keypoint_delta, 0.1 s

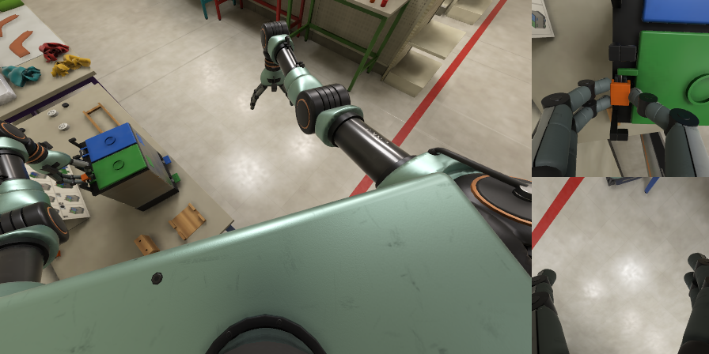R 27 544 579, 0 99 -13, -100 -1 -8, 126, tips 0 -84 140, 12 82 142, -12 83 141. L -679 603 277, 0 100 0, 84 0 54, 17, tips 0 17 145, 12 -17 146, -12 -17 146. Base. Camera 921, 0 91 42, 100 0 0

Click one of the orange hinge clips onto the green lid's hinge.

R500500500500500500500500500t500500500i500500500m500500500 L500503499487500493513500509t500485493i500512496m500512496 B500500500
